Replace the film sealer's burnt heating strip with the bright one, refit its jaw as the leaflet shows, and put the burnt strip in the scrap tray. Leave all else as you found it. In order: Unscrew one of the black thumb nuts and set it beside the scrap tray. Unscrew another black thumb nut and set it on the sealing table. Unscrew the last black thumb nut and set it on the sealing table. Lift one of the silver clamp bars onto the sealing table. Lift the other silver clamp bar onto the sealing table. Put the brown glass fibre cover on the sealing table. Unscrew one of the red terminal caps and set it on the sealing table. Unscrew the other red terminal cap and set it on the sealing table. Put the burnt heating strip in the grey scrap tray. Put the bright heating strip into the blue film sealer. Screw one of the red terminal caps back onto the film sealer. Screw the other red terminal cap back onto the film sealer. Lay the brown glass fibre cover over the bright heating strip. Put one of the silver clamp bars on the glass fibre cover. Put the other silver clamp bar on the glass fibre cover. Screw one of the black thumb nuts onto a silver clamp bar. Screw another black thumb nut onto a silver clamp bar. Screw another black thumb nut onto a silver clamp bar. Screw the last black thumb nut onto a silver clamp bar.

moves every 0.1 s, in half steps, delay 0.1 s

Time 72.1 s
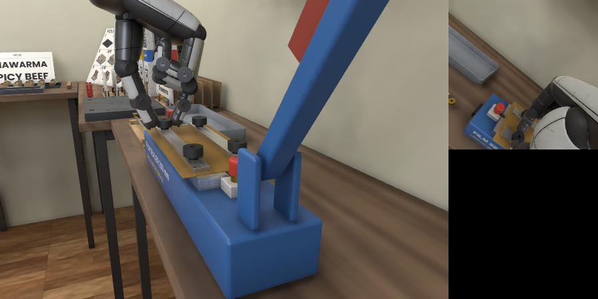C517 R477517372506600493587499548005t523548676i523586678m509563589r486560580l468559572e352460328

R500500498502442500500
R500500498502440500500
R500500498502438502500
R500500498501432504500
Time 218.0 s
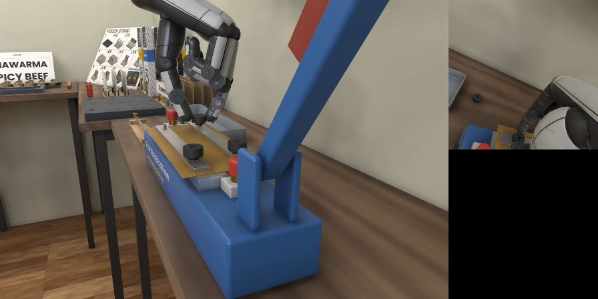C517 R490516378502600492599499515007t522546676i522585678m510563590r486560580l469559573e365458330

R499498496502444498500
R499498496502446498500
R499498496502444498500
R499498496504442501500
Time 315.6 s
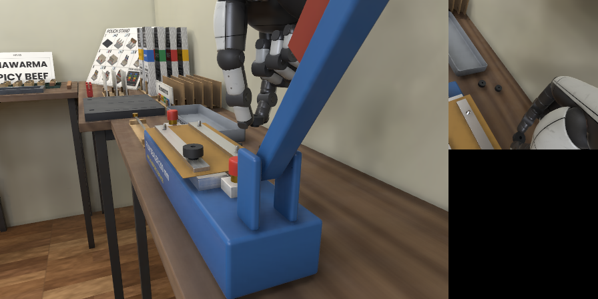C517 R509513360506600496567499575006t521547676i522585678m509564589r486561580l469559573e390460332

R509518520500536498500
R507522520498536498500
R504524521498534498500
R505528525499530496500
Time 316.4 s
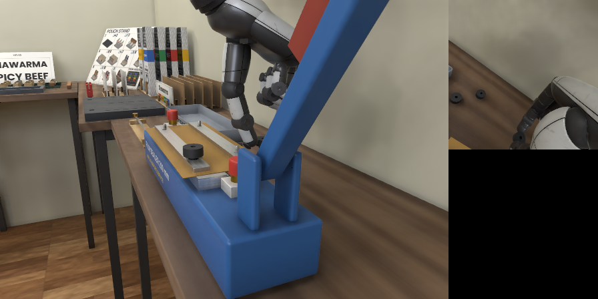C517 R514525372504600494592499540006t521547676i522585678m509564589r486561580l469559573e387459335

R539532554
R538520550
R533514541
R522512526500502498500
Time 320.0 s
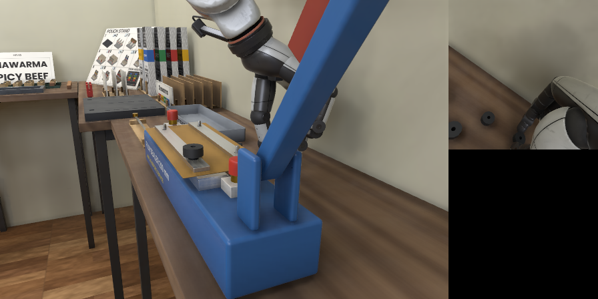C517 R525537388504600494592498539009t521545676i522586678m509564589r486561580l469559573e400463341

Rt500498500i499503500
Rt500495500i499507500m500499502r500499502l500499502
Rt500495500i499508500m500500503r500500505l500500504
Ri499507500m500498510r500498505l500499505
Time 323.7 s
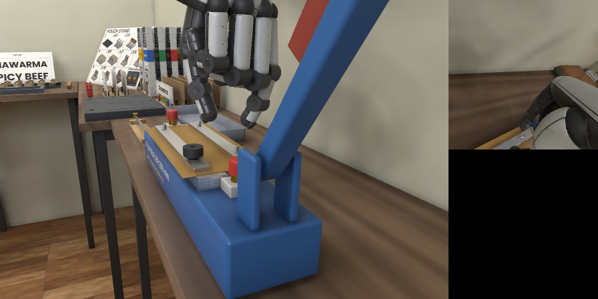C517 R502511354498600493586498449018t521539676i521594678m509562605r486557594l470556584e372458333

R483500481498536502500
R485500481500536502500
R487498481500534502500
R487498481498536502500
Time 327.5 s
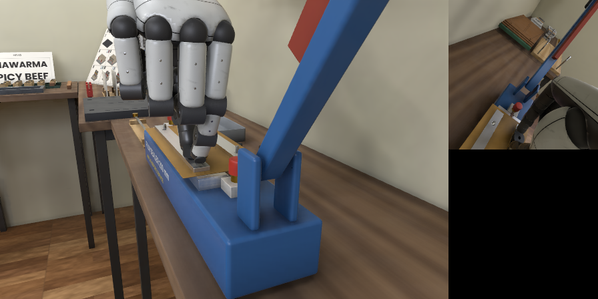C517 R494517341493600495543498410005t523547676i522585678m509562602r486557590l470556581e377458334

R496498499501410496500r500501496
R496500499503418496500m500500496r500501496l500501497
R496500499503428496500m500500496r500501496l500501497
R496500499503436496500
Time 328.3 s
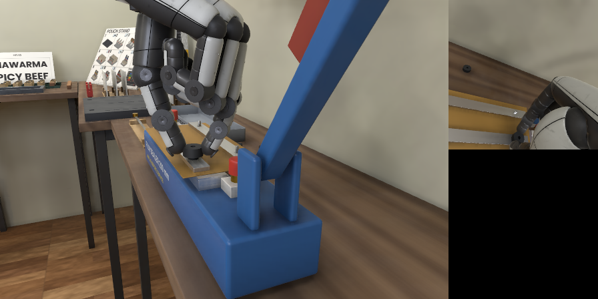C517 R491517341501600492600499503005t522547676i522585678m509562591r486559581l469559573e357459332

R498500498502446498500m500502498r499502499
R498500498502444498500
R498500498502442500500
R498500498502440500500
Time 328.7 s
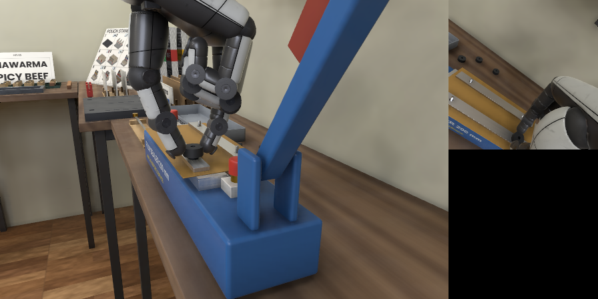C517 R491517340505600493590498543006t522547676i522585678m510564589r485561580l469559572e361459334

R498500498502436500500
R498500498502432500500
R501500496502426502500
R501500496502418502500
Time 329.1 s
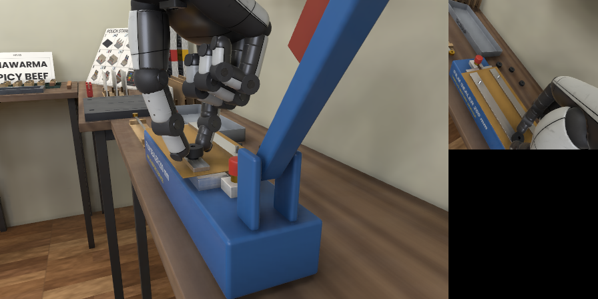C517 R490517339508600496565498576006t522548676i522584678m510564589r485561580l469559572e373458332

R501500496501416504500
R500500498501412504500
R500500498501424504500
R500500498501438504500
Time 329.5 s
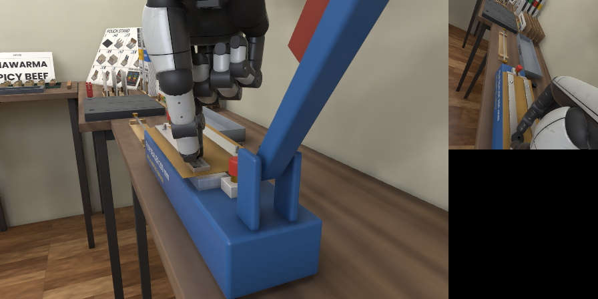C517 R491517338510600501508498600006t522548676i522584678m510564589r485561580l469559572e393461328

R500500498499462504500
hold
hold
Ri502485495
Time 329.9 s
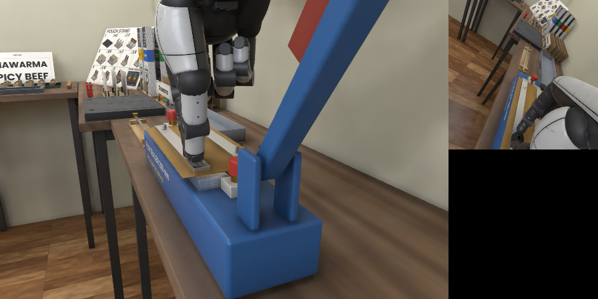C517 R491517337508600504477498597006t522548676i522584678m510564589r485561580l469559572e403464327

Rt500506498i501493498
Rt500499500i500501500
hold
Rt500498500i500501500
Rt500498500i500501500
Rt500497500i500503500
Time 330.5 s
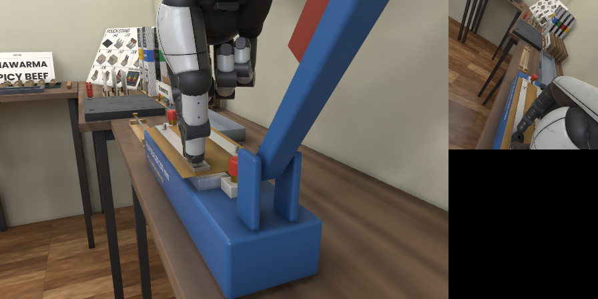C517 R491517337507600503478498597009t522546676i522587679m510564589r485561580l469559572e403464326

Rt500493500i499508499m500501504r500498505l500500503
Rt500495500m500498509l500499505
Ri499504499m500495509r501496506l502495506
Rm499498508r500499507l501497507
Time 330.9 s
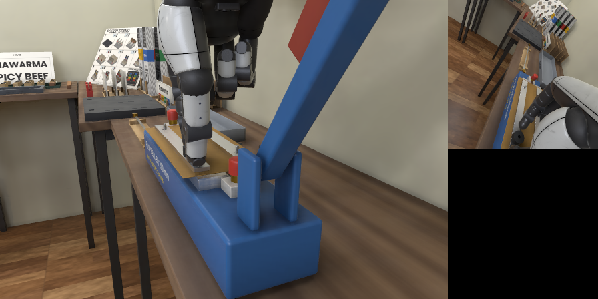C517 R491517337507600503478498597018t521540676i522595678m510563596r486559585l469558577e403464326

Ri500499500m499502505r500499506l500500504
R498500500m499502505r500501505l500501504
R498500500500510500500r500500503
R498500502500530500500r500500502
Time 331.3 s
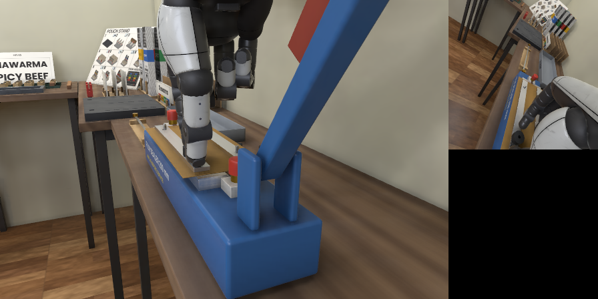C517 R491517337507600503479498598018t521539676i522595678m509562603r486557592l469556583e403464326

R498498502500554500500m500499502l501499501
R496498499500574498500
R496498497501584496500m500500501
R496496499501586496500
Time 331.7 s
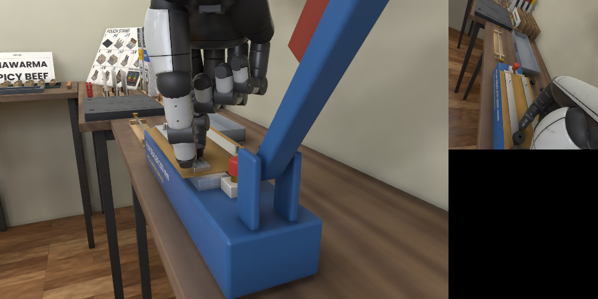C517 R491517338506600500522499598017t521539676i522594678m509561605r486557594l470555584e393461328

R498496502499584496500
R498496502499576496500
R498496500499572494500
R500496500499566496500
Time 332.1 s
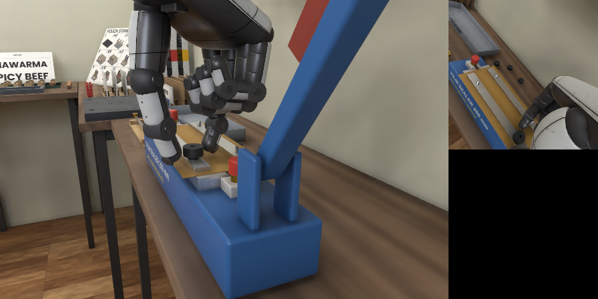C517 R490517339504600496573500568018t521539676i522594678m509562605r486557594l470555584e373458332

R500496502499560496500
R500498502498558498500
R498498502496556497500
R498498500496554497500
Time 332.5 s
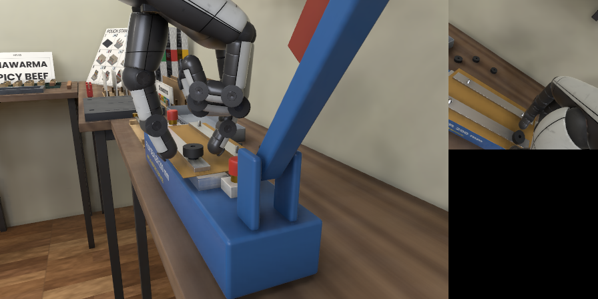C517 R491517340502600494596500529018t521539676i522594678m509562605r486557594l470555584e361459334

R498496502498556498500
R500496502498554498500
R502498502498556498500
R500500500498558500500
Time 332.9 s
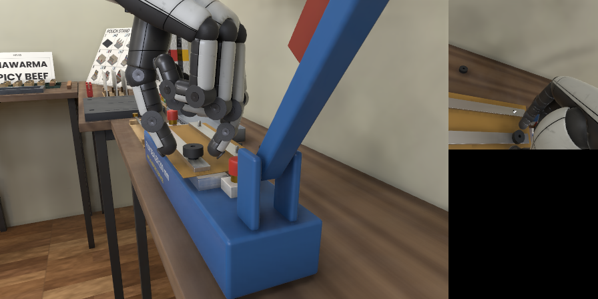C517 R491517341500600493599499487018t521539676i522594678m509562605r486557594l470555584e356459332

R500500500498560502500
R502498500498568502500
R502498500496580501500
R502498500496588501500
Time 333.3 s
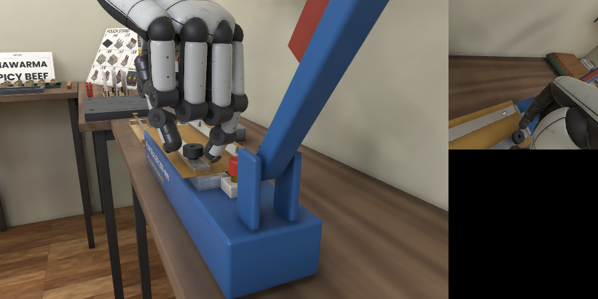C517 R492517341497600494581499442018t521539676i522594678m509562605r486557594l470555584e360459330

R504500501498592502500
R504500501498578502500
R502502502497560504500
R500500502499534504500
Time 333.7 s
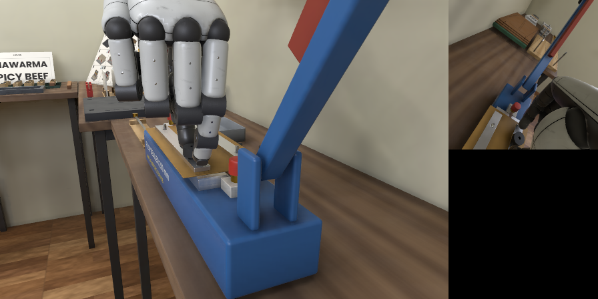C517 R494517341495600496538498407018t521539676i522594678m509562605r486557594l470555584e377458334

R500500500499512504500
R498498500500502502500
R498500500
hold
Rt500504500i500496500
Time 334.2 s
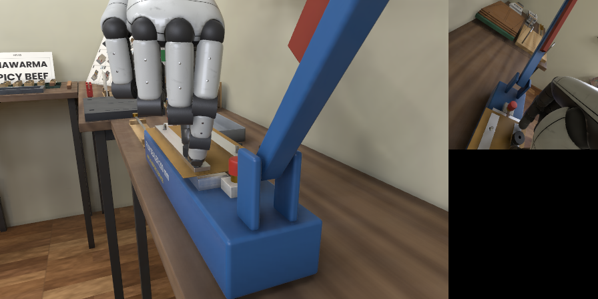C517 R494517341493600496523498403018t521539676i522594678m509562605r486557594l470555584e383459336

hold
Ri500496500
Rt500503500i500496500
Ri500496500
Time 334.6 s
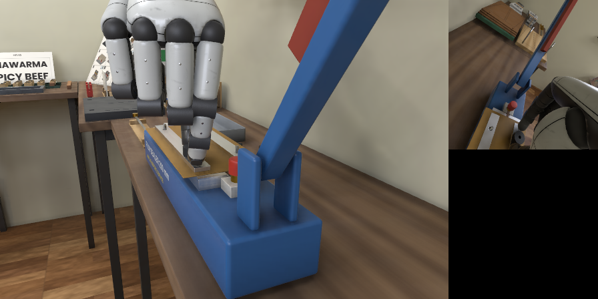C517 R494517341493600496523498403012t522543676i522591678m509562605r486557594l470555584e383459336

Rt500503500i500495500
Rt500503500i500495500
Rt500503500i499500500
Rt499500500i500498499
Rt500503499i501494498m500500498r500500499l500500499
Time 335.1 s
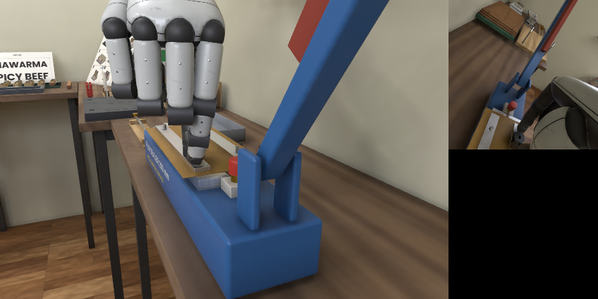C517 R494517341493600496523498403007t522546677i522587678m509562605r486557594l470555584e383459336

Rt500507498i501490497m500499495r500500496l500500496
Rt501509497i502490497l501500496
R498498500500486500500m500500495r500500496l501501496
R498498500500466500500m500500495r500500496l501501496
R498498498500444500500m500500496r500501496
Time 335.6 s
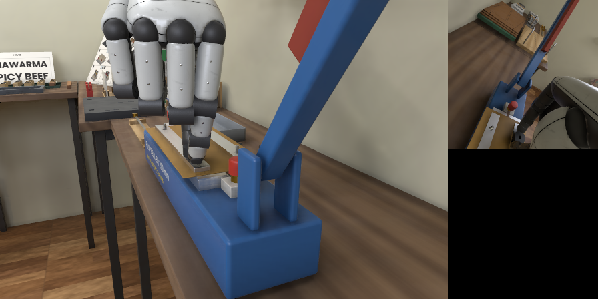C517 R494517341493600496527498404005t522547676i523585678m509562600r486557589l471556580e382459336

R498498498500422500500m500500496r500501496l500501497
R498498500502410498500m500500496r500501496l500501497
R498498500503408496500m500500496r500501496l500501497
R498498500503418496500t500508498m500500496r500501497l500501497
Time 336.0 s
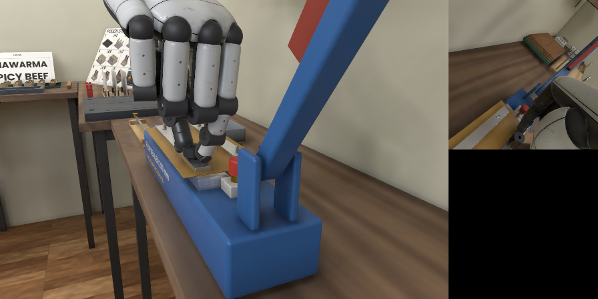C517 R493517341494600493572499431005t522547676i523585678m509562595r486558584l470557576e367458331

R498498500503432496500m500501497r499501497
R498498500503438496500m500501497r499502498l500501499
R496498497503442496500
R498498498502446498500
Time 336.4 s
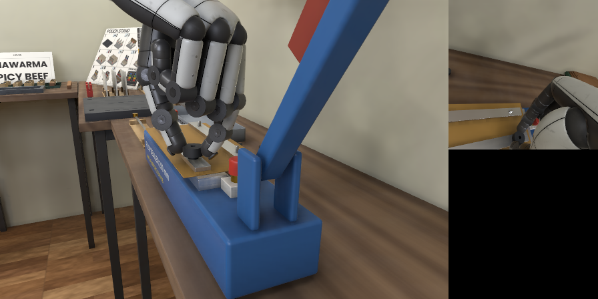C517 R492517341499600492598500479006t522547676i523585678m509563590r486559580l469558573e358459331

R498498498502446498500
R498498498502446498500
R498500498502444498500
R498500498502444500500
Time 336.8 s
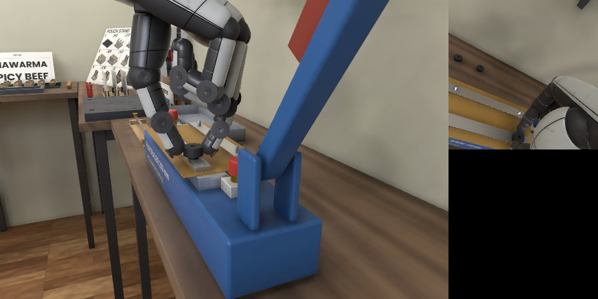C517 R491517340503600492598499520005t522547676i523585678m509563589r486560580l469559573e358459333

R500498498502444500500
R500498498502440500500
R500498498502436500500
R500500498502430500500
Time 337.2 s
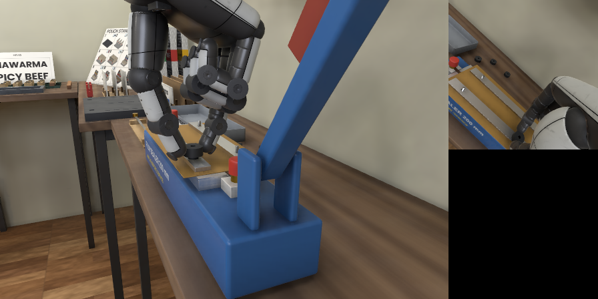C517 R490517339506600494581499559005t522547676i523585678m509563589r486560580l469559573e367458333

R500500498502424502500
R500500498502418502500
R500500498501414504500
R498498498501414504500
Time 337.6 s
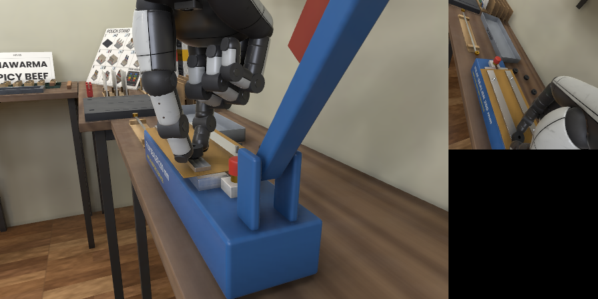C517 R490517338510600498536499593005t522547676i523585678m509563589r486560580l469559573e383459330

R500500498501426504500
R502500498501444504500
R502500498501466506500
R500500498
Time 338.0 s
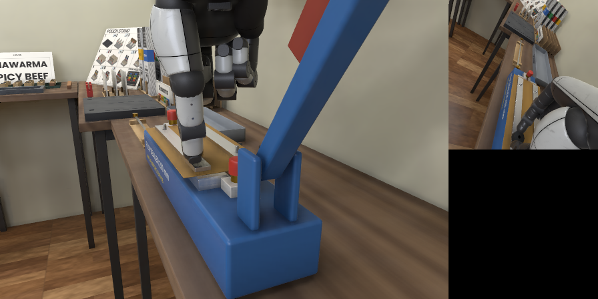C517 R491517337509600503483498599005t522548676i523585678m509563589r486560580l469559573e400463327

hold
R498498498500500502500
hold
Rt501506499i501492498m500501500r500501499l500501500
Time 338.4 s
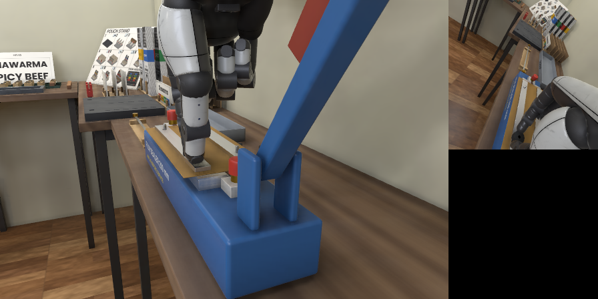C517 R491517337507600504477498597005t522548676i523585678m509563589r486560580l469559573e403464326

Rt500503499i500497499l500501500
Rt500499500i500501500m500499500r500499500l500499500
Rm500499500r500499500l500499500
Rt500498500i500501500
R500500500t500497500i500501500l501500500
Rt500495500i500504500m500500501r500500501l501500501
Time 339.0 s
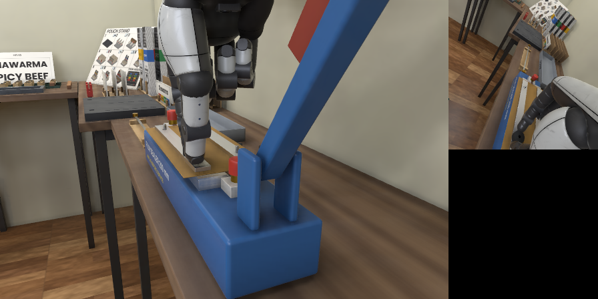C517 R491517337507600504477498597008t522546676i523588678m509563589r486559580l468559572e404464326

Rt500495501i499506500m500499507r500499506l501499502
R498498500m500499506r500499505l501497507
Rt500497501i499502500m500499510r500498509l501498505
Rr500499506
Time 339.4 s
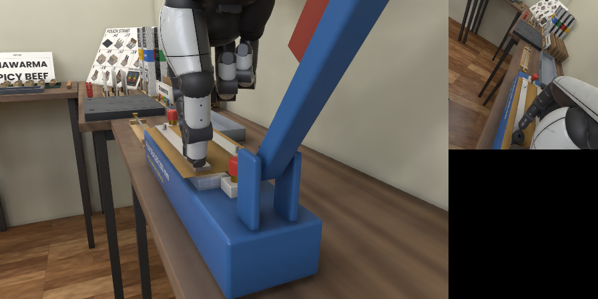C517 R492517337507600504477498597016t522540677i522595678m509561595r486558585l469556577e404464326

Rt499499500m499500507r500499506l500500502
Rl500500502
R496498501500516500500m500501503r500500503l500500502
R496498501500536500500m500501502l501500502
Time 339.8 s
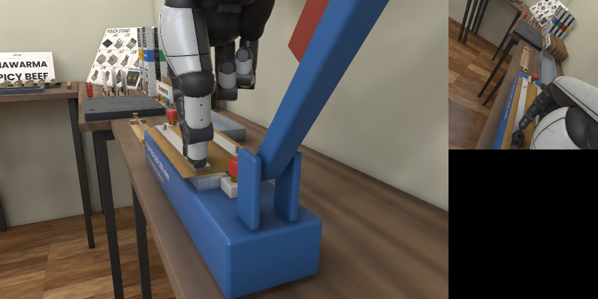C517 R492517337507600504479498598017t521539677i522595678m509561603r486557593l469556580e404464326

R496498501500558498500m500501502l501500502
R498500502498576498500l500500503
R496498501498586498500l500500502
R496498499501588496500l500499502
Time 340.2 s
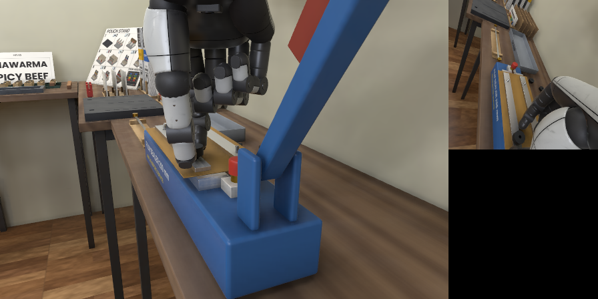C517 R491517338506600499525499597018t521539677i522594678m509562605r486557594l470556583e392460328

R498496500501582494500
R498496500499574494500
R498496500499570496500
R498496502499564496500
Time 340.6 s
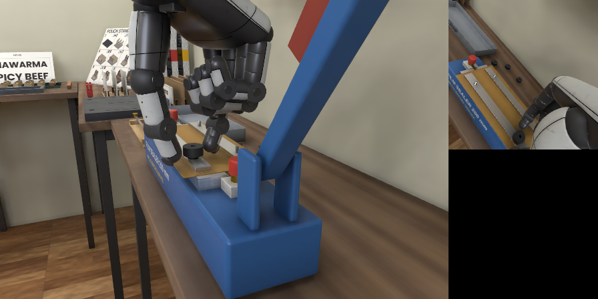C517 R490517339505600496575499566018t521539677i522594678m509562605r486557594l469555585e372458332

R498498502499560496500
R498498502498556498500
R500498500498556498500
R500498500496554497500
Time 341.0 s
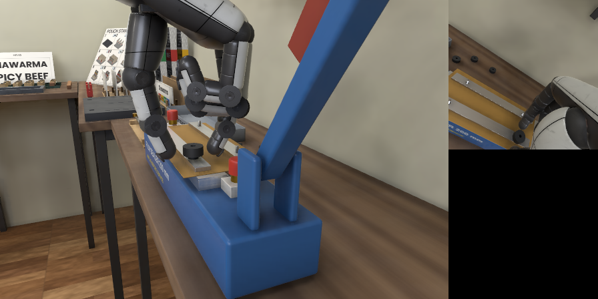C517 R491517340502600494596499527018t521539677i522594678m509562605r486557594l469555585e360459334

R498498502496554497500
R500498502498556498500
R500498502498558500500
R500498500498558500500
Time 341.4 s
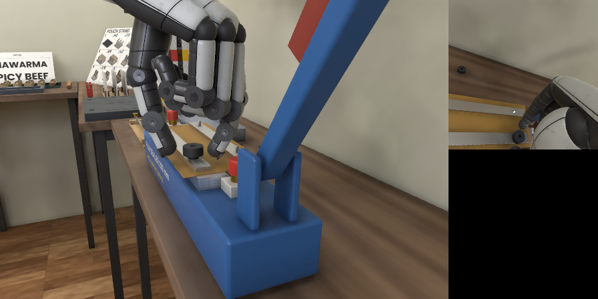C517 R491517341500600493599499485018t521539677i522594678m509562605r486557594l469555585e356459332

R500498500498560500500
R500500500498572502500
R502500500498582502500
R502500500498588502500
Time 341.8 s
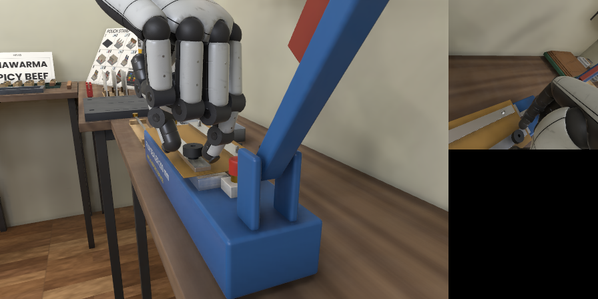C517 R492517341497600494579499439018t521539677i522594678m509562605r486557594l469555585e361459330

R502500500498588502500
R502502502497574504500
R502502502497556504500
R502500500499532504500
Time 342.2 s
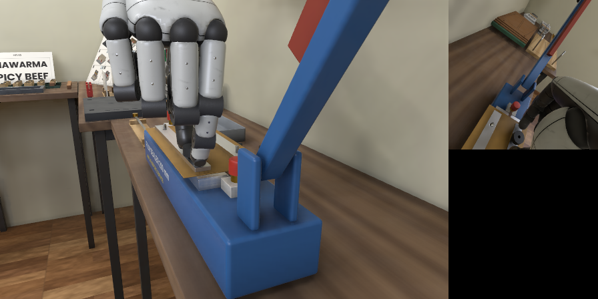C517 R494517341495600496532498405018t521539677i522594678m509562605r486557594l469555585e377458334

hold
hold
Rt500503500i499497500
Rt500506500i500495500
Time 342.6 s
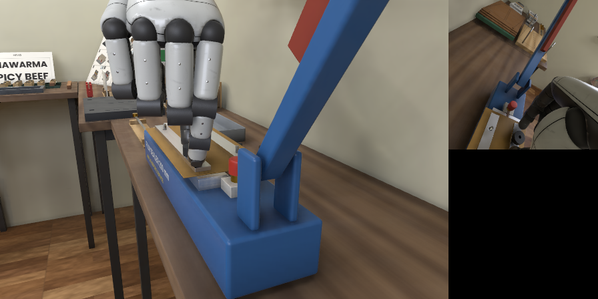C517 R494517341493600497523498403018t521539677i522594678m509562605r486557594l469555585e383459336

Ri500494500
Rt500505500i500494500
Rt500505500i500494500
Rt500505500i501494500
